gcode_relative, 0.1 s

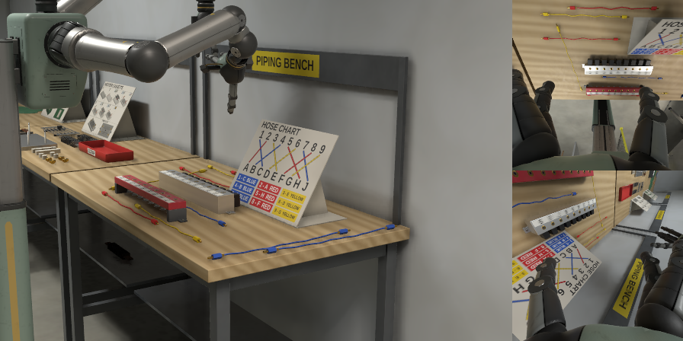R 492 -308 408, 15 82 -56, -3 57 82, 126, tips 0 -76 145, 23 102 129, 0 74 147, -23 102 129. L 627 112 482, 0 0 -100, 0 -100 0, 126, tips 0 76 145, 23 -102 129, 0 -74 147, -23 -102 129. Base. Camera -439 -2224 608, 47 86 -21, 88 -48 0

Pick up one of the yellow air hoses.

T1 G91 G1 X5.8 Y27.5 Z-9.4 A-0.6 B-1.5 C4.9 S126.1
T2 G91 G1 X0.4 Y0.1 Z-0.2
